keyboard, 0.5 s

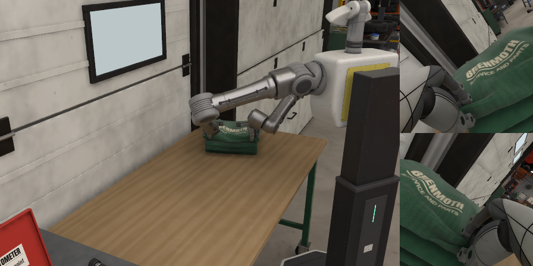R 263 807 1957, 3 96 29, 11 -29 95, 5, tips 17 40 134, 25 62 135, 6 62 135, -11 57 132. L 46 807 1984, 3 96 29, -11 29 -95, 5, tips 17 -43 133, 26 -63 135, 6 -65 136, -12 -57 131. Base. Camera 1697, 0 37 93, 100 1 0

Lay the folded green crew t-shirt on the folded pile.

R> a1 f1 s4 x5 L> f1 s4 x5
